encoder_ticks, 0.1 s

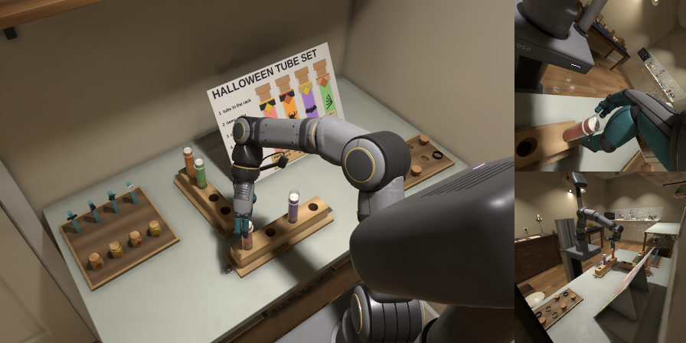R joints 32 34 39 93 10 83 -129, 412 58 150, -2 1 -100, -67 75 2, 43, tips 13 11 104, 20 66 105, 6 66 105. Torso joints 593. Base. Camera -75 363 960, 55 -38 -74, -57 -82 0
2411,2430,2489,3110,2161,2995,585,43,13,11,104,20,66,105,6,66,105,593,0,0,2048

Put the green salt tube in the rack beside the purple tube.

2411,2430,2490,3110,2161,2996,586,44,13,11,105,20,67,105,6,68,105,593,0,0,2048
